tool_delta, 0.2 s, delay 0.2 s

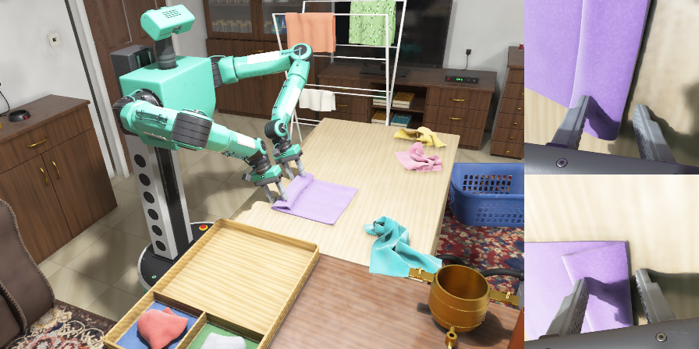R 2 858 1285, 37 91 -19, -80 42 42, 50. L 86 860 1448, 37 91 -19, -80 42 42, 47. Base. Camera 1668, -3 51 86, 100 7 0

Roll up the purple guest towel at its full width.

R500500503500500500496 L500500501 B500500500
